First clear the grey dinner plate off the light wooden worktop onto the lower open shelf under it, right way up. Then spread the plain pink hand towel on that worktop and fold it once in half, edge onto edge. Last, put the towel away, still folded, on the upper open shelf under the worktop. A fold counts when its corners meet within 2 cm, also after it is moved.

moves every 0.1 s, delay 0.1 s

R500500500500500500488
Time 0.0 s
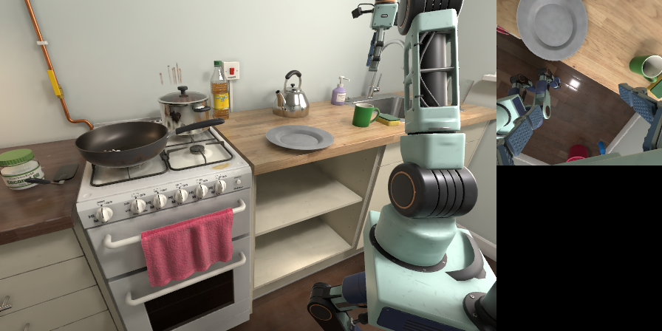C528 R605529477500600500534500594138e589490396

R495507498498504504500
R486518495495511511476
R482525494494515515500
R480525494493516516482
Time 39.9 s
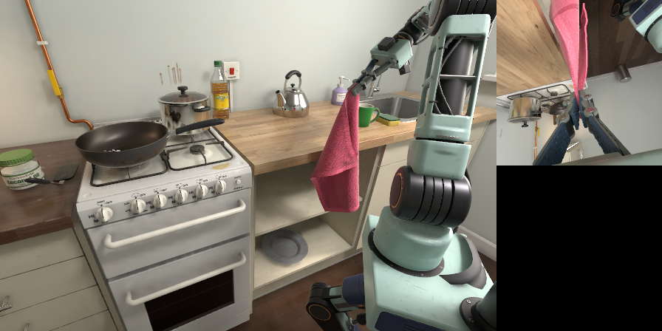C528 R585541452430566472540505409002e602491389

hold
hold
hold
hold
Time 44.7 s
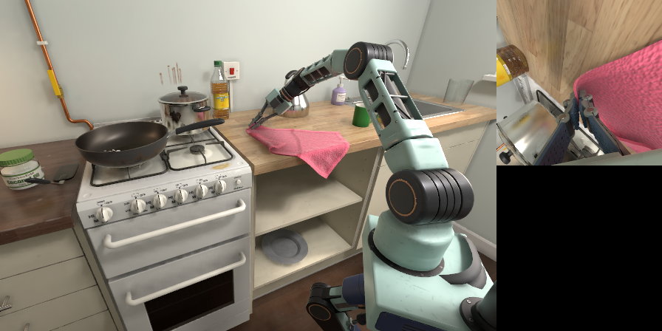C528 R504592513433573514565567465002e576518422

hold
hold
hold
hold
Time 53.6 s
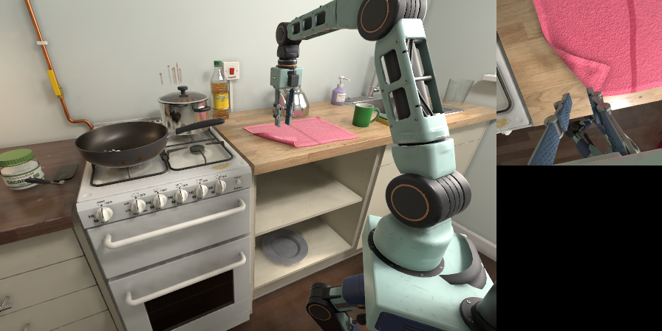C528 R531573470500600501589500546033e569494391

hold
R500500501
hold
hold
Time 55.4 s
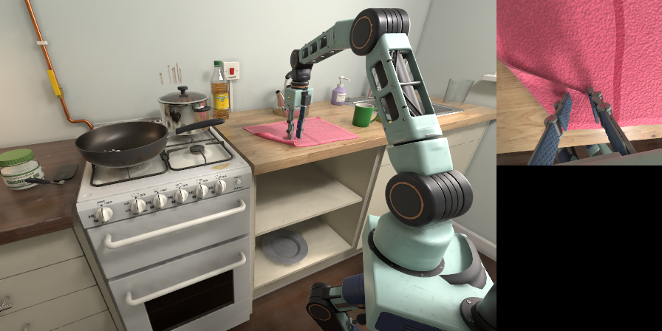C528 R547592486500600500584500555034e571501404

R500502500500500500488
hold
R500503500
R501503500500500499500
hold
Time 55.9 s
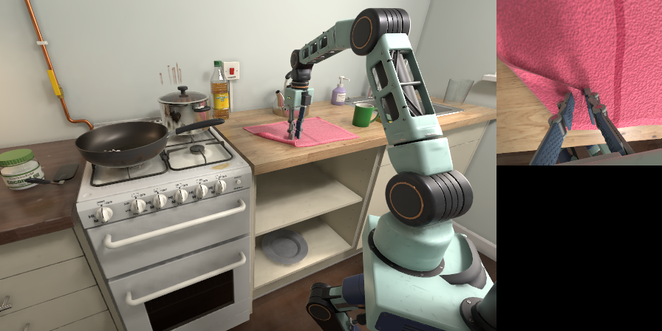C528 R547593486499600500584501555022e572501404

hold
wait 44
R500502500500500500490
R500503500
hold
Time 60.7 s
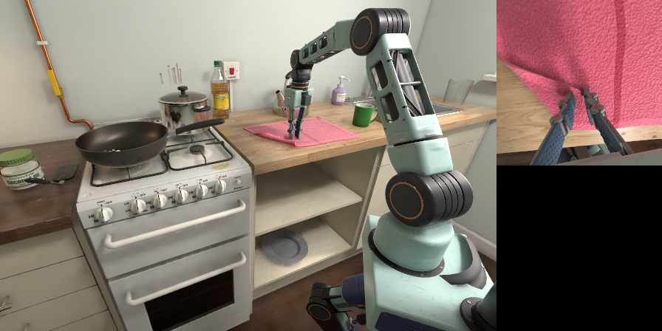C528 R547593486499600500583501555015e571501404

hold
R501502501500500499497
hold
R500502500
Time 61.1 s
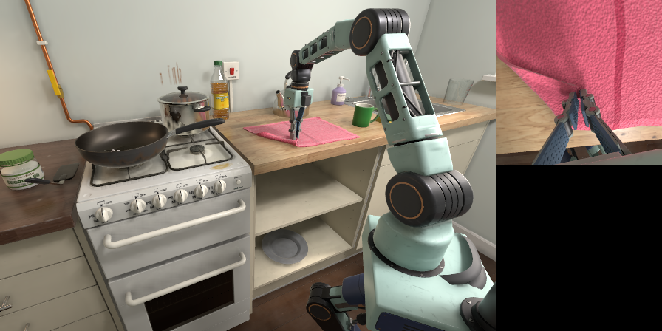C528 R547593486500600500583500555007e571501404

hold
R500502500500500500495
R500503500
hold
hold
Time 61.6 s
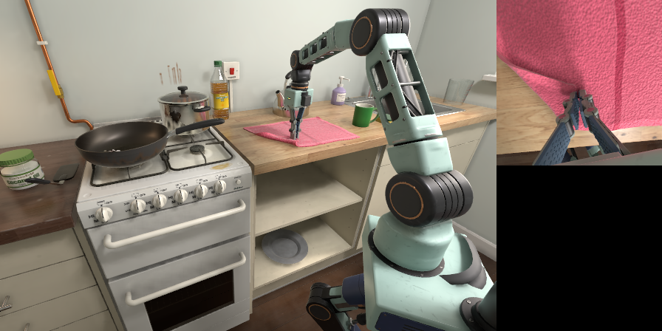C528 R547593486499600500583500555003e571501404

hold
hold
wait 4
R493486491500499499500
R484471480500497499500
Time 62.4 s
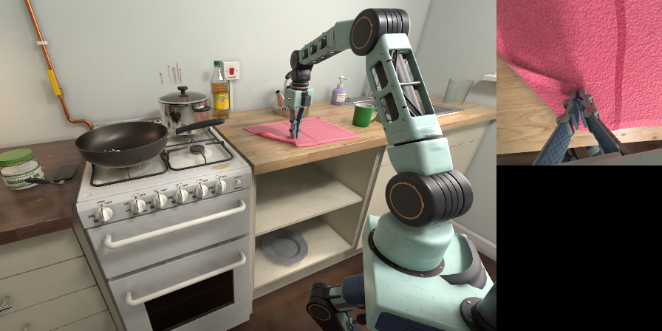C528 R547593486500600500583500555003e571501404

R477470471500495500500
R473480467499495500500
R471493467499495500500
R471503466500494500500
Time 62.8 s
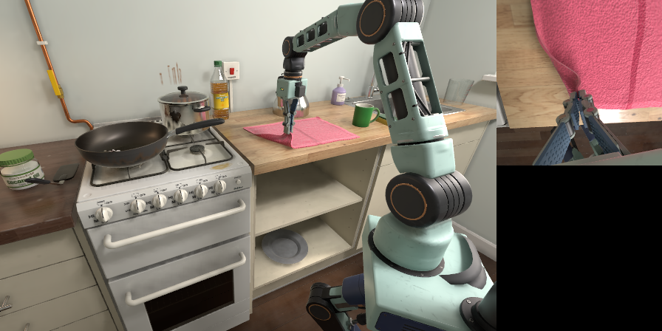C528 R536582473500600500579500561003e571495395

R474512469500494500500
R476518472499495500500
R479522476499496500500
R485521481500497500527
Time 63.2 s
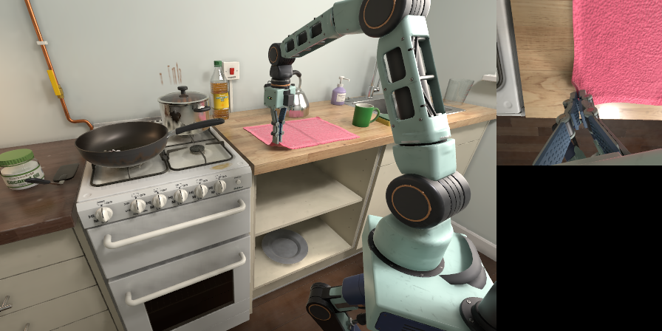C528 R525588460500600500574500567003e569492387

R492512490
R497504497
hold
hold
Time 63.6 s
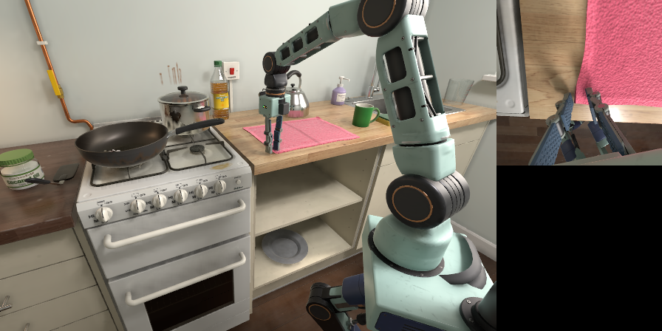C528 R522592456500600500573500568030e567492386

hold
R500497500
R497482499
R495467500500502500503
R495466512500508500500
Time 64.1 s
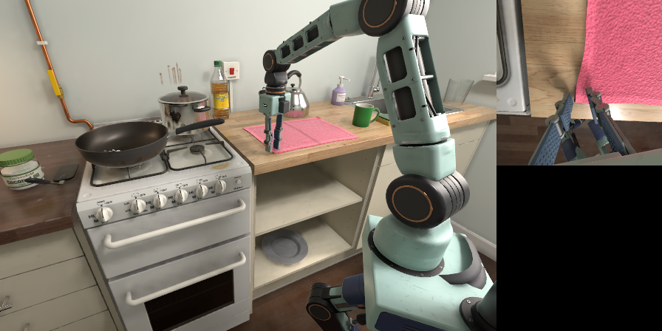C528 R522589456500600500573500568030e568491385

R496473526500514500503
R496477536499517500500
R497479536500517500500
R499489523500511500500
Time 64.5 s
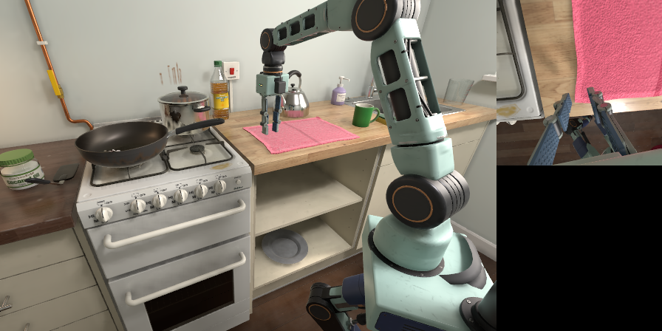C528 R519576465500600500584500554035e565495390

R500497508
R500500501
hold
R499503500501501500500
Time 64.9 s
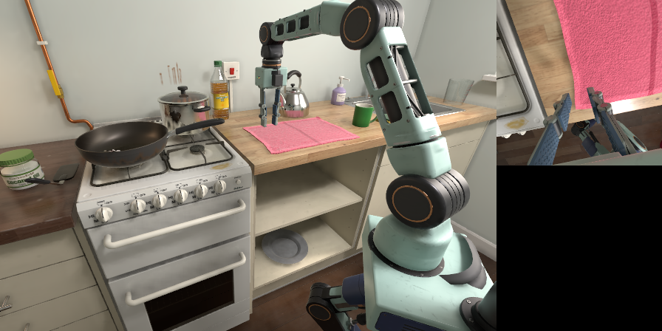C528 R519573471500600499589500546035e563498395

R499518497500505500500e503499500
R499533493500508500500
R499538493500509500500
R498533494500507500500
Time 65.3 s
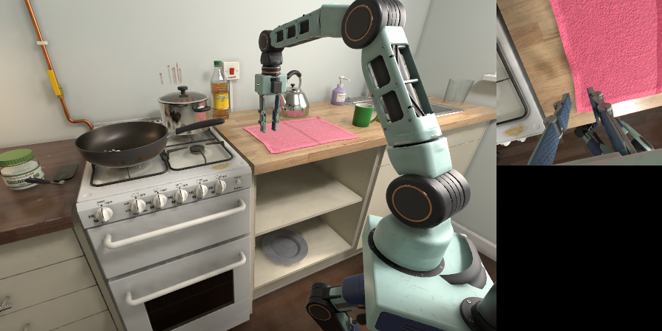C528 R519580470500600500592500540035e563497395

R499528497
R500522499500501501500
R500511500
R501504500
